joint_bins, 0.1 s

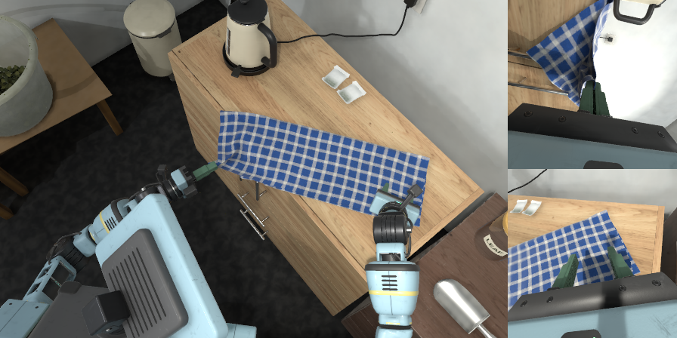R joints 25 98 26 92 76 -56 -150, 594 -629 615, 72 -25 -65, -32 -95 1, 53. L joints 85 11 -52 95 26 -24 -72, 652 -107 519, 63 -78 1, 0 1 100, 2. Torso joints 205. Camera 121 -319 1767, 39 7 -92, 12 -99 -2

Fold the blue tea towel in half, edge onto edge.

127 130 128 128 129 128 130 124 128 128 128 128 128 128 128 2 128
